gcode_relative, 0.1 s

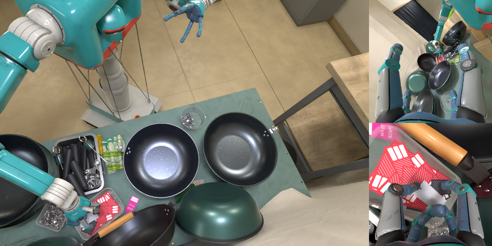R 366 -676 49, 37 -22 -90, -55 -84 -2, 62, tips 0 -35 123, 36 0 123, 0 40 122, 17 0 79. L 363 71 373, -10 -99 -7, -99 11 -11, 126, tips 0 73 123, 73 0 123, 0 -73 123, -73 0 123. Camera 577 -544 987, -5 39 -92, 89 43 13

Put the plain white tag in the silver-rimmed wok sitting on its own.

T1 G91 G1 X0.0 Y0.0 Z0.0 A0.0 B0.0 C0.0 S60.7
T1 M100 (middle) 0.0 -0.9 1.1
